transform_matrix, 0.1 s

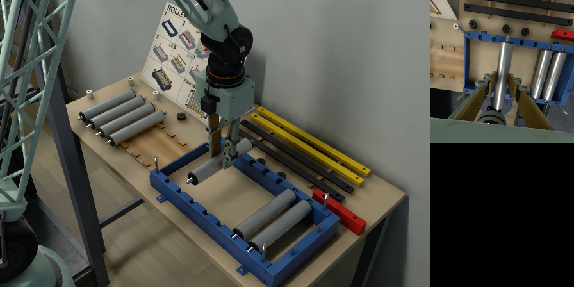R 601 -30 158, 0 2 -100, 0 -100 -2, 37. Camera -42 -694 990, 52 55 -65, 73 -68 0
matrix: 1.000 0.000 -0.003 0.601 0.000 -1.000 0.024 -0.030 -0.003 -0.024 -1.000 0.158; gripper: 0.037

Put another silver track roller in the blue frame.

matrix: 1.000 -0.001 0.000 0.603 -0.001 -1.000 -0.002 -0.087 0.000 0.002 -1.000 0.148; gripper: 0.027
